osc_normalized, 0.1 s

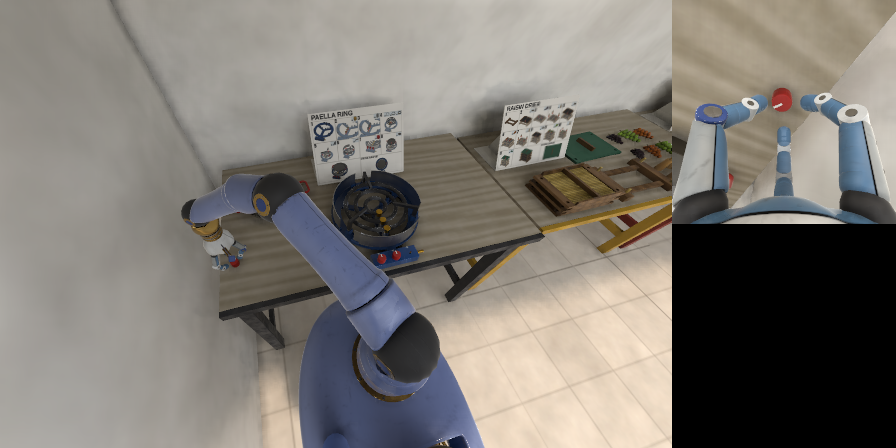R 500 387 48, 0 0 -100, 2 100 0, 44, tips 0 -30 146, 26 15 146, -26 15 146. Base. Camera 11 133 809, 57 -15 -81, -25 -97 0

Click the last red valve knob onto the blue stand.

[0.002, -0.010, -0.021, 0.000, 0.000, 0.000, 0.38, 0.000, 0.000, 0.000, 0.000, 0.000, 0.000, 0.000, 0.000, 0.000, 0.000, 0.000, 0.000]
